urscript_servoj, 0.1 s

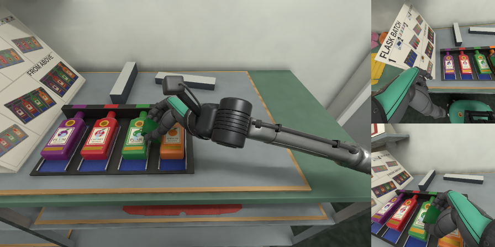R joints 68 40 -70 128 32 -57 105, 455 76 89, 3 74 -68, 100 -1 3, 44, tips 16 17 124, 21 76 126, 4 76 125, -13 76 121, -28 73 110. L joints 89 121 -53 127 -63 83 -136, 307 386 213, -15 -47 -87, -88 -35 33, 59, tips 15 3 125, 15 -96 126, 6 -44 74, -10 -40 66, -21 -39 59. Torso joints 212. Base. Head -1 35. Camera 158 -2 393, 71 -2 -70, -2 -100 0
servoj([1.1930, 0.7062, -1.2192, 2.2315, 0.5654, -1.0025, 1.8263]) # right
rq_move(138) # right
set_thumb([0.016, 0.017, 0.124]) # right
set_index([0.021, 0.076, 0.126]) # right
set_middle([0.004, 0.076, 0.125]) # right
set_ring([-0.013, 0.076, 0.121]) # right
set_little([-0.028, 0.073, 0.110]) # right
servoj([1.5594, 2.1195, -0.9329, 2.2141, -1.1048, 1.4463, -2.3800]) # left
rq_move(99) # left
set_thumb([0.015, 0.003, 0.125]) # left
set_index([0.015, -0.096, 0.126]) # left
set_middle([0.006, -0.044, 0.074]) # left
set_ring([-0.010, -0.040, 0.066]) # left
set_little([-0.021, -0.039, 0.059]) # left
set_torso([0.212])
set_base([0.000, 0.000, 0.0000])
set_head([-0.0196, 0.6185])

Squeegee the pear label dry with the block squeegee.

servoj([1.2054, 0.7168, -1.2028, 2.2397, 0.5951, -1.0071, 1.8177]) # right
rq_move(178) # right
set_thumb([0.017, 0.047, 0.116]) # right
set_index([0.020, 0.059, 0.122]) # right
set_middle([0.004, 0.067, 0.123]) # right
set_ring([-0.012, 0.071, 0.121]) # right
set_little([-0.027, 0.072, 0.109]) # right
servoj([1.5599, 2.1200, -0.9322, 2.2151, -1.1044, 1.4466, -2.3794]) # left
set_index([0.015, -0.097, 0.126]) # left
